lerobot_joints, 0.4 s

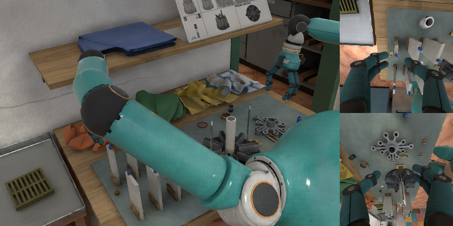R joints 98 94 -48 117 118 -90 -127, 428 -251 188, 0 26 -97, -100 0 0, 69, tips 0 -44 146, 12 42 147, -12 43 146. L joints -15 141 38 80 -49 82 -72, 522 368 203, 0 0 -100, 0 -100 0, 35, tips 0 27 145, 12 -25 147, -12 -25 147. Torso joints 379. Base. Camera -257 574 753, 74 -41 -53, -51 -86 -6
{"right_j1.pos": 98.4, "right_j2.pos": 93.5, "right_j3.pos": -48.3, "right_j4.pos": 116.8, "right_j5.pos": 117.6, "right_j6.pos": -90.2, "right_j7.pos": -127.4, "right_grip.pos": 55, "right_thumb_x.pos": 0.0, "right_thumb_y.pos": -43.5, "right_thumb_z.pos": 145.6, "right_index_x.pos": 11.5, "right_index_y.pos": 42.5, "right_index_z.pos": 146.7, "right_middle_x.pos": -11.5, "right_middle_y.pos": 42.8, "right_middle_z.pos": 146.4, "left_j1.pos": -14.7, "left_j2.pos": 140.8, "left_j3.pos": 38.0, "left_j4.pos": 80.4, "left_j5.pos": -49.4, "left_j6.pos": 82.2, "left_j7.pos": -72.4, "left_grip.pos": 28, "left_thumb_x.pos": 0.0, "left_thumb_y.pos": 26.6, "left_thumb_z.pos": 144.9, "left_index_x.pos": 11.5, "left_index_y.pos": -25.2, "left_index_z.pos": 146.7, "left_middle_x.pos": -11.5, "left_middle_y.pos": -25.2, "left_middle_z.pos": 146.7, "t1.pos": 379.5, "forward.pos": 0.0, "left.pos": 0.0, "turn_left.pos": 0.0}

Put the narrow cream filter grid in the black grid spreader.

{"right_j1.pos": 98.4, "right_j2.pos": 93.5, "right_j3.pos": -48.3, "right_j4.pos": 116.8, "right_j5.pos": 117.6, "right_j6.pos": -90.2, "right_j7.pos": -127.4, "right_grip.pos": 55, "right_thumb_x.pos": 0.0, "right_thumb_y.pos": -43.8, "right_thumb_z.pos": 145.6, "right_index_x.pos": 11.5, "right_index_y.pos": 43.1, "right_index_z.pos": 146.7, "right_middle_x.pos": -11.5, "right_middle_y.pos": 42.8, "right_middle_z.pos": 146.4, "left_j1.pos": -16.4, "left_j2.pos": 140.4, "left_j3.pos": 37.3, "left_j4.pos": 82.5, "left_j5.pos": -50.1, "left_j6.pos": 78.9, "left_j7.pos": -71.8, "left_grip.pos": 29, "left_thumb_x.pos": 0.0, "left_thumb_y.pos": 26.6, "left_thumb_z.pos": 145.0, "left_index_x.pos": 11.5, "left_index_y.pos": -26.2, "left_index_z.pos": 147.0, "left_middle_x.pos": -11.5, "left_middle_y.pos": -26.2, "left_middle_z.pos": 147.0, "t1.pos": 379.5, "forward.pos": 0.0, "left.pos": 0.0, "turn_left.pos": 0.0}
